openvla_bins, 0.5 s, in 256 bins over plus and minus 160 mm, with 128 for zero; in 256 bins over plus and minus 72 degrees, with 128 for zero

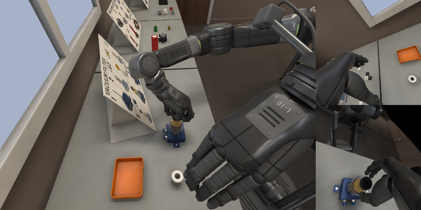R 68 36 602, 3 67 74, 93 25 -26, 44, tips 15 17 124, 24 76 126, 6 76 125, -10 40 61, -22 40 56. L 102 87 263, 3 67 74, 91 -33 26, 96, tips 15 12 123, 21 -106 124, 4 -106 125, -13 -107 122, -28 -104 102. Camera 1457, -3 -67 -74

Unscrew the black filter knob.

129 128 129 131 184 190 120 128 128 128 128 128 128 128 128 128 128 128 131 128 127 129 128 128 128 128 128 128 255 128 128 128 128 128 128 128 128 128 128 128 128 128 128 128
